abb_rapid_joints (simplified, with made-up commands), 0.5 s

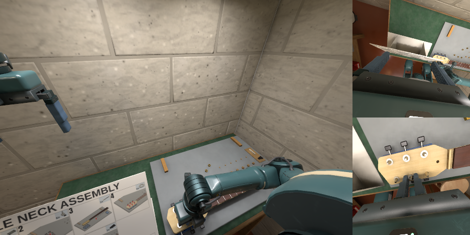R joints 36 47 -75 136 -134 95 -98, 248 -143 67, 1 2 -100, -1 -100 -2, 14. L joints 122 42 -91 99 117 -106 60, 414 184 448, 0 0 -100, 0 -100 0, 110. Torso joints 444. Base. Head -22 32. Camera 112 -34 611, 79 -32 -53, -37 -93 0
T_ROB_R: MoveAbsJ [36.2,46.8,-74.9,135.8,-133.6,94.7,-97.7], v10, fine, tool0;
T_ROB_R: g_MoveTo 14.4;
T_ROB_L: MoveAbsJ [122.2,42.3,-91.5,98.8,117.3,-105.8,60.0], v10, fine, tool0;
T_ROB_L: g_MoveTo 110.0;
Set_torso [444.3];
Set_base [0.0,0.0,0.0];
Set_head [-22.0,32.1];

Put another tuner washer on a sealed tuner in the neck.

T_ROB_R: MoveAbsJ [36.0,46.9,-75.1,135.4,-134.0,94.3,-97.9], v10, fine, tool0;
T_ROB_R: g_MoveTo 29.4;
Set_base [0.0,0.1,0.0];
